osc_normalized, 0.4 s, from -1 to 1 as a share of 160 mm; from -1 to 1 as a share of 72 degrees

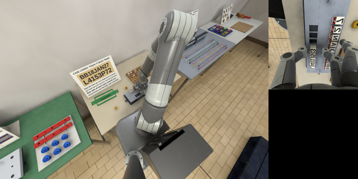R 376 -178 70, 1 0 -100, 99 11 1, 15, tips 0 -21 175, 30 94 176, 0 17 177, -30 99 175. Base. Camera 0 122 872, 46 -26 -85, -50 -87 0

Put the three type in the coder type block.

[0.001, 0.000, 0.007, 0.000, 0.000, 0.000, 0.74, 0.000, -0.067, 0.017, 0.000, 0.000, 0.000, 0.000, 0.093, 0.027, 0.000, 0.000, 0.000, 0.000, 0.000, 0.000]
